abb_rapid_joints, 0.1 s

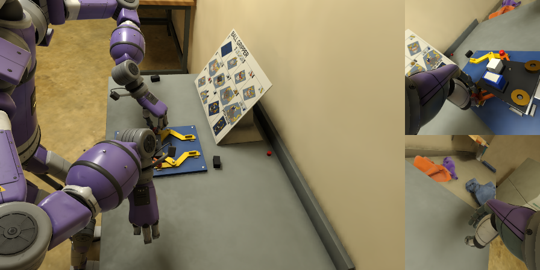R joints 72 72 -74 130 48 -113 144, 340 -361 930, 0 0 -100, 2 -100 0, 28, tips 15 25 124, 24 68 125, 6 69 125, -10 40 66. L joints 103 39 -118 129 23 -60 84, 384 41 885, 1 1 -100, -87 50 0, 6, tips 15 -35 124, 25 -55 125, 6 -55 125, -10 -43 56. Torso joints 475. Base. Camera 343 -684 1575, 21 68 -70, 97 -20 10
T_ROB_R: MoveAbsJ [72.3,72.2,-73.6,129.9,47.5,-112.9,143.8], vmax, fine, tool0;
T_ROB_R: g_MoveTo 28.3;
T_ROB_R: Set_thumb [14.9,25.1,124.2];
T_ROB_R: Set_index [23.6,68.2,124.9];
T_ROB_R: Set_middle [6.4,68.7,125.1];
T_ROB_R: Set_ring [-9.8,40.4,66.0];
T_ROB_L: MoveAbsJ [102.8,38.9,-118.5,128.7,23.0,-59.9,84.3], vmax, fine, tool0;
T_ROB_L: g_MoveTo 5.8;
T_ROB_L: Set_thumb [14.6,-34.5,124.2];
T_ROB_L: Set_index [24.5,-55.4,124.8];
T_ROB_L: Set_middle [6.2,-55.2,124.7];
T_ROB_L: Set_ring [-9.9,-43.3,55.7];
Set_torso [475.3];
Set_base [0.0,0.0,0.0];

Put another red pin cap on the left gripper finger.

T_ROB_R: MoveAbsJ [72.4,72.1,-73.6,129.7,47.5,-112.9,143.6], vmax, fine, tool0;
T_ROB_R: Set_thumb [14.5,25.3,124.5];
T_ROB_R: Set_index [24.0,67.4,124.9];
T_ROB_R: Set_middle [6.3,68.7,125.1];
T_ROB_R: Set_ring [-9.8,40.3,65.5];
T_ROB_L: MoveAbsJ [101.7,38.7,-118.6,127.7,22.1,-59.4,84.4], vmax, fine, tool0;
T_ROB_L: g_MoveTo 0.0;
T_ROB_L: Set_thumb [17.9,-57.4,115.2];
T_ROB_L: Set_index [21.4,-43.8,119.8];
T_ROB_L: Set_middle [5.6,-46.3,120.4];
T_ROB_L: Set_ring [-9.9,-43.4,55.7];
